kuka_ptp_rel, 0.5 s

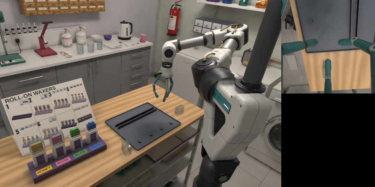R joints 70 140 -87 127 -84 72 -105, 102 -527 182, 0 0 -100, 1 -100 0, 51, tips 0 -32 199, 28 16 200, -28 16 199. Torso joints 445. Base. Camera 395 517 811, -13 -86 -49, -99 11 6

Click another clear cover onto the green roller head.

PTP_REL {A1 0.75, A2 4.02, A3 -3.14, A4 -1.92, A5 0.07, A6 -1.21, A7 -6.46}
